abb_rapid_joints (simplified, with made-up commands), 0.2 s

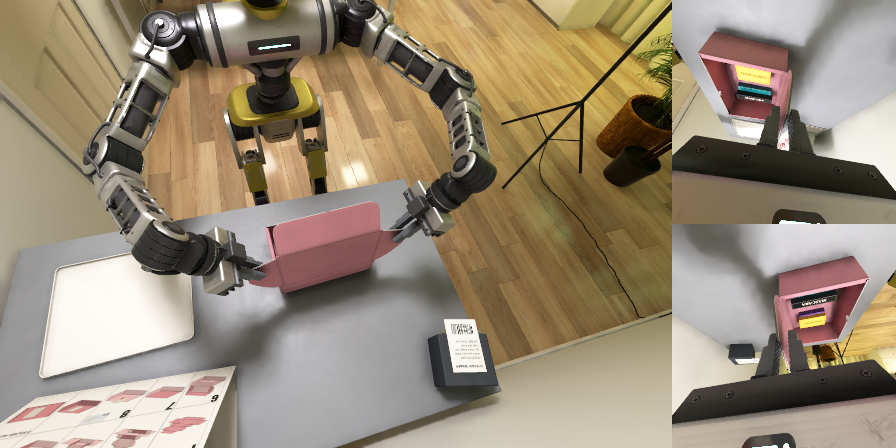R joints 67 34 -50 72 90 -89 -60, 555 -155 198, 4 54 -84, -100 1 -5, 13. L joints 76 38 -67 70 102 -82 -62, 559 160 200, 4 -54 -84, 100 0 5, 14. Torso joints 393. Base. Camera 799 -104 801, -44 20 -87, 31 95 6
T_ROB_R: MoveAbsJ [66.7,34.2,-50.3,71.7,90.3,-88.7,-60.0], v10, fine, tool0;
T_ROB_R: g_MoveTo 13.3;
T_ROB_L: MoveAbsJ [75.9,37.8,-66.7,69.8,101.7,-81.6,-62.2], v10, fine, tool0;
T_ROB_L: g_MoveTo 13.6;
Set_torso [392.5];
Set_base [0.0,0.0,0.0];

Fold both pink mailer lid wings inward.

Set_base [0.1,-0.1,0.0];
